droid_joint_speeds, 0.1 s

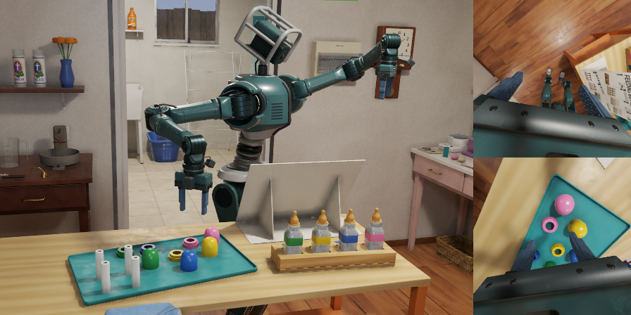R joints 99 136 -105 108 -99 84 -124, 99 -610 134, 0 1 -100, 99 11 0, 65. L joints 114 30 -81 74 -74 115 -131, 494 176 458, 0 0 -100, 0 -100 0, 110. Torso joints 490. Base. Camera 915 -1865 689, -46 86 -25, 88 48 3

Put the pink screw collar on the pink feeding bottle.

[0.22, 0.01, -0.56, -0.16, -0.25, -0.36, -0.04, 0.40, -0.07, 0.06, -0.01, 0.13, -0.01, -0.07, 0.05, 0.00, 0.041, 0.000, 0.000, 0.00]
